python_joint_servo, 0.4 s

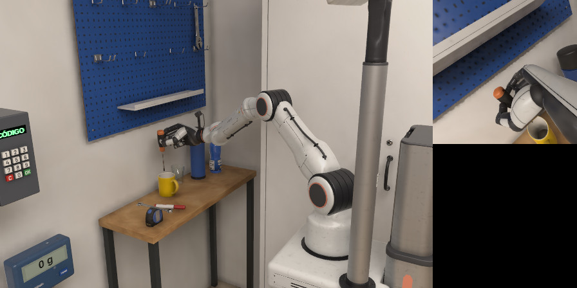R joints 28 48 73 105 42 -66, 921 -235 269, 70 64 -32, 70 -71 10, 13, tips 24 42 154, 25 89 155, 9 63 90, -14 60 80, -31 59 73. Torso joints 505. Camera -260 1112 762, 52 -81 -28, -84 -54 -2
arm.servo_j([0.489, 0.840, 1.276, 1.837, 0.741, -1.153])
arm.gripper.move(0.013)
arm.move_thumb(0.024, 0.042, 0.154)
arm.move_index(0.025, 0.089, 0.155)
arm.move_middle(0.009, 0.063, 0.090)
arm.move_ring(-0.014, 0.060, 0.080)
arm.move_little(-0.031, 0.059, 0.073)
torso.move(0.505)

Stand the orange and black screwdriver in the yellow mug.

arm.servo_j([0.477, 0.892, 1.274, 1.842, 0.703, -1.149])
arm.gripper.move(0.000)
arm.move_thumb(0.026, 0.059, 0.147)
arm.move_index(0.027, 0.074, 0.150)
arm.move_middle(0.009, 0.064, 0.089)
arm.move_ring(-0.015, 0.061, 0.079)
arm.move_little(-0.030, 0.059, 0.073)
